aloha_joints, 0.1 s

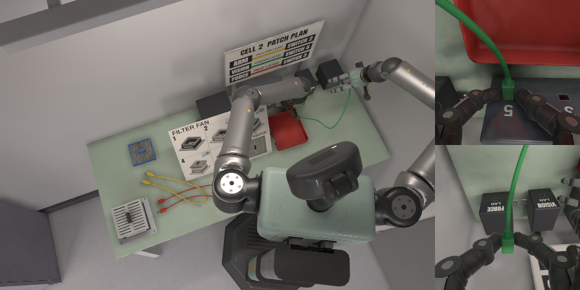R joints 101 41 -115 91 -50 -1 24, 672 -213 237, 36 19 -91, -44 90 1, 8, tips 0 -14 144, 23 78 145, 0 12 146, -23 79 145. L joints 79 1 -115 62 -60 -17 84, 630 28 56, 30 10 -95, -36 93 -1, 18, tips 0 18 144, 23 -86 141, 0 -17 146, -23 -86 141. Torso joints 870. Base. Camera -150 218 1620, 33 6 -94, 10 -99 -3
[1.379, 0.021, -2.008, 1.080, -1.048, -0.293, 1.472, 0.14, 0.000, 0.018, 0.144, 0.023, -0.086, 0.141, 0.000, -0.017, 0.146, -0.023, -0.086, 0.141, 1.763, 0.723, -2.008, 1.584, -0.869, -0.023, 0.420, 0.06, 0.000, -0.014, 0.144, 0.023, 0.078, 0.145, 0.000, 0.012, 0.146, -0.023, 0.079, 0.145, 0.870, 0.000, 0.000, 0.000]

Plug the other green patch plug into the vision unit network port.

[1.418, 0.043, -1.984, 1.176, -1.101, -0.311, 1.534, 0.16, 0.000, 0.020, 0.145, 0.023, -0.099, 0.132, 0.000, -0.017, 0.146, -0.023, -0.100, 0.131, 1.763, 0.722, -2.008, 1.583, -0.869, -0.024, 0.419, 0.00, 0.000, 0.006, 0.134, 0.023, 0.078, 0.145, 0.000, -0.018, 0.128, -0.023, 0.079, 0.145, 0.870, 0.000, 0.000, 0.000]
